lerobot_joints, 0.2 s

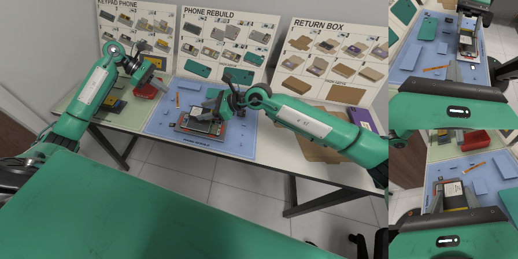R joints 68 22 -81 99 -87 42 -29, 527 141 68, -6 82 -57, 100 7 1, 59. L joints 25 45 -6 99 -78 93 -59, 557 308 99, 6 -82 -57, -100 -8 0, 0. Torso joints 555. Base. Camera 123 26 533, 54 20 -81, 34 -94 0
{"right_j1.pos": 67.8, "right_j2.pos": 22.1, "right_j3.pos": -80.9, "right_j4.pos": 99.4, "right_j5.pos": -87.1, "right_j6.pos": 42.4, "right_j7.pos": -29.1, "right_grip.pos": 53, "left_j1.pos": 25.1, "left_j2.pos": 45.1, "left_j3.pos": -6.0, "left_j4.pos": 99.2, "left_j5.pos": -78.2, "left_j6.pos": 92.8, "left_j7.pos": -59.4, "left_grip.pos": 0, "t1.pos": 554.8, "forward.pos": 0.0, "left.pos": 0.0, "turn_left.pos": 0.0}

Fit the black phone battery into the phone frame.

{"right_j1.pos": 66.6, "right_j2.pos": 24.1, "right_j3.pos": -82.0, "right_j4.pos": 103.5, "right_j5.pos": -90.0, "right_j6.pos": 41.0, "right_j7.pos": -26.6, "right_grip.pos": 51, "left_j1.pos": 25.1, "left_j2.pos": 45.1, "left_j3.pos": -6.0, "left_j4.pos": 99.1, "left_j5.pos": -78.2, "left_j6.pos": 92.8, "left_j7.pos": -59.4, "left_grip.pos": 0, "t1.pos": 555.1, "forward.pos": 0.0, "left.pos": 0.0, "turn_left.pos": 0.0}
